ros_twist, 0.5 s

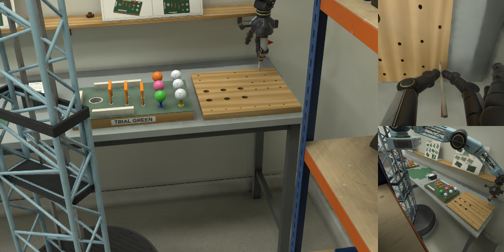R 915 -246 73, 6 6 -100, 77 63 9, 1, tips 0 -14 175, 30 119 162, 0 11 177, -30 118 162. Base. Camera -860 -1033 832, 73 48 -50, 53 -85 -3

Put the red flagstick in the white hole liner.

twist: {linear: {x: -0.007, y: 0.008, z: 0.059}, angular: {x: 0.00, y: 0.00, z: 0.00}}
gripper: {position: 0.000}
thumb: {thumb_x: 0.000, thumb_y: 0.000, thumb_z: 0.000}
index: {index_x: 0.000, index_y: -0.025, index_z: 0.016}
middle: {middle_x: 0.000, middle_y: 0.000, middle_z: 0.000}
ring: {ring_x: 0.000, ring_y: -0.025, ring_z: 0.016}
cmd_vel: {linear: {x: 0.000, y: 0.000}, angular: {z: 0.000}}
